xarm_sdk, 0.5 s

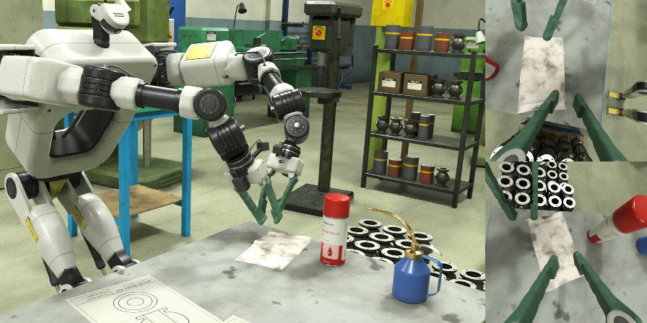R 817 -7 909, 22 45 -86, 95 7 29, 32. L 726 121 875, 2 -50 -87, -100 -6 1, 32. Camera 1629 -1150 1386, -60 76 -23, 78 63 4
right.set_servo_cartesian([816.7, -6.8, 908.5, 161.6, -24.3, 102.3])
right.set_gripper_position(221)
left.set_servo_cartesian([725.7, 120.9, 874.6, 179.3, -30.0, -86.1])
left.set_gripper_position(216)

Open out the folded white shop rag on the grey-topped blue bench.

right.set_servo_cartesian([784.2, -36.7, 890.0, 172.3, -23.1, 96.2])
left.set_servo_cartesian([725.0, 120.7, 873.4, 179.2, -30.0, -86.1])
